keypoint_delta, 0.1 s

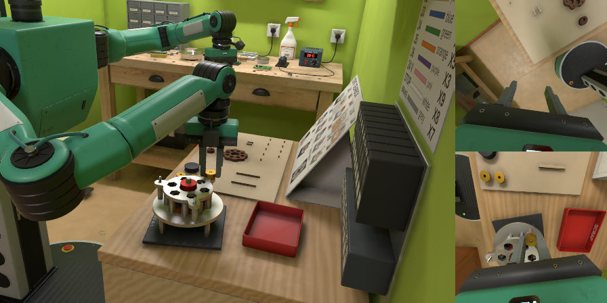R -15 385 753, 1 100 0, 100 -1 -4, 23. L -10 320 1340, 0 100 0, -84 0 -54, 60. Camera 503, 2 41 91, 100 -6 0

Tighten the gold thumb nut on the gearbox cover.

R500500500505499500495499500 L500500500
